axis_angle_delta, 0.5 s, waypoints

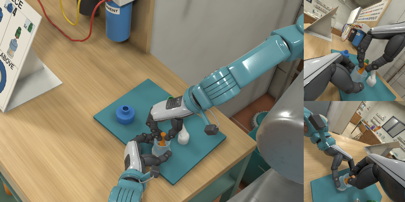R 448 -15 88, 0 0 -100, 77 64 0, 5, tips 15 36 124, 21 54 125, 4 57 125. L 452 -14 39, 0 -94 -34, -100 0 0, 38, tips 15 -19 124, 21 -70 125, 4 -73 125. Base. Camera -41 491 993, 49 -45 -74, -61 -79 8

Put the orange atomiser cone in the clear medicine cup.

right position: 0.0 0.0 -1.1; rotation: 0.55 0.22 -0.80 0.6; gripper: 0.0; thumb: 0.2 0.9 -0.3; index: 0.0 -0.6 -0.2; middle: 0.0 -0.3 -0.1
left position: 0.0 0.0 0.0; rotation: 1.00 0.01 0.01 0.8; gripper: 2.3; thumb: 0.0 -0.8 -0.1; index: 0.0 0.4 -0.1; middle: 0.0 0.3 -0.1
base: 0.0 -0.1 0.0
